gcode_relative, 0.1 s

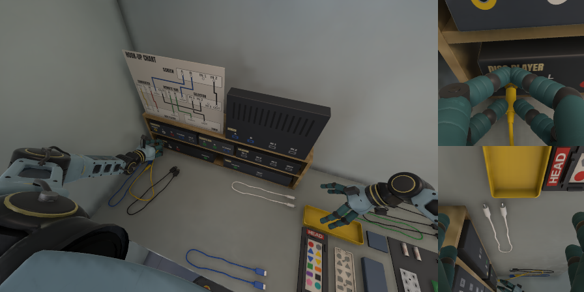R 515 -193 922, -4 50 -87, -100 -8 0, 112, tips 19 -66 131, 19 66 131, -19 66 131, -19 -66 131. L 523 556 858, 89 10 -44, 7 -99 -8, 0, tips 19 4 129, 19 -5 131, -19 -10 131, -19 10 131. Base. Head 26 49. Camera 124 35 1520, 59 29 -75, 43 -90 0

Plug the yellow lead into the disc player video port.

T2 G91 G1 X1.0 Y0.0 Z-0.2
